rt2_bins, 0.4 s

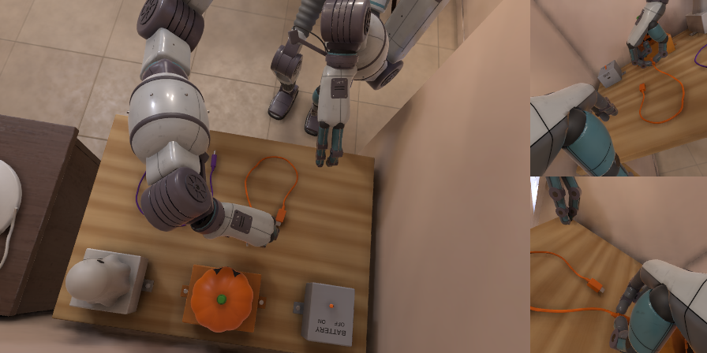R 820 51 37, 3 6 -100, -16 99 6, 0, tips 23 44 133, 27 68 136, 9 56 78. L 542 101 62, 14 8 -99, -87 -46 -17, 119, tips 21 14 152, 30 -130 154, 6 -130 154. Base. Camera 935 65 793, -31 -5 -95, -41 91 9

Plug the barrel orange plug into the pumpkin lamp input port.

0 152 141 124 128 128 130 255 128 128 128 128 128 128 128 128 128 128 128 128 128 128 128 0 128 128 128 128 128 128 128 128 128 128 128 128
